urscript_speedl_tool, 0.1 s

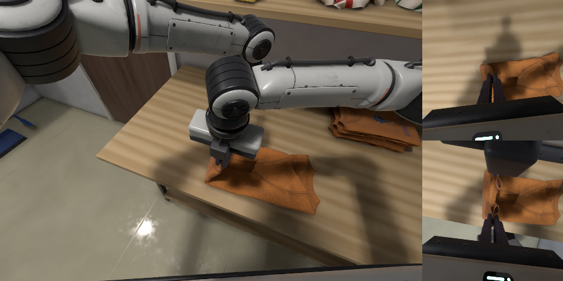R 28 394 245, 1 98 19, 94 5 -34, 6. L 70 395 370, -1 99 13, 94 5 -34, 6. Base. Head -3 52. Camera 1294, 0 78 62, 100 0 0

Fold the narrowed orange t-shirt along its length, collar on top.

speedl(in_tool([0.000, 0.000, 0.000, 0.00, 0.00, 0.00]), a=5) # right
rq_move(240) # right
speedl(in_tool([0.000, 0.000, 0.000, 0.00, 0.00, 0.00]), a=5) # left
rq_move(241) # left
set_base([0.000, 0.000, 0.00])
set_head([0.00, 0.00])
